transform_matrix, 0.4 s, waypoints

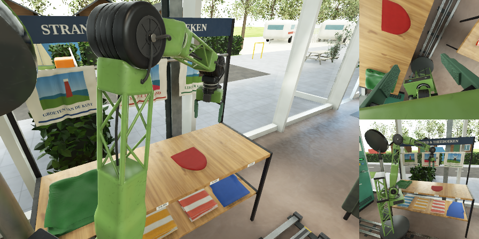R 626 -91 1231, 0 0 -100, 0 -100 0, 104. Base. Camera -162 -294 1633, 81 36 -46, 40 -91 0
matrix: 1.000 0.000 -0.001 0.626 0.000 -1.000 -0.001 -0.091 -0.001 0.001 -1.000 1.231; gripper: 0.104
base: 0.000 0.000 0.000

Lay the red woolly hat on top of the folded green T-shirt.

matrix: 0.996 -0.090 0.000 0.643 -0.090 -0.996 0.000 -0.077 0.000 0.000 -1.000 1.181; gripper: 0.064
base: 0.000 0.000 -0.001
